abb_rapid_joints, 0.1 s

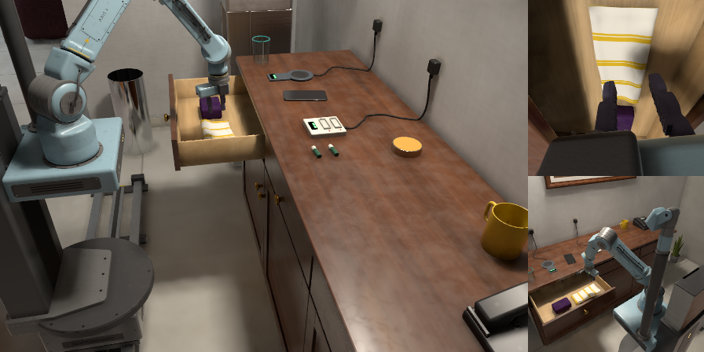R joints -44 42 -31 110 22 41 58, 515 178 150, 3 -2 -100, -97 -25 -3, 34. Torso joints 435. Base. Camera 386 -1180 815, 16 80 -57, 98 -19 1
MoveAbsJ [-44.1,42.0,-30.6,110.1,22.1,40.9,58.0], vmax, fine, tool0;
g_MoveTo 34.0;
Set_torso [435.0];
Set_base [0.0,0.0,0.0];

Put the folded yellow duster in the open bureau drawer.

MoveAbsJ [-39.4,46.6,-31.2,104.4,24.5,44.7,60.6], vmax, fine, tool0;
Set_base [0.0,0.1,0.0];
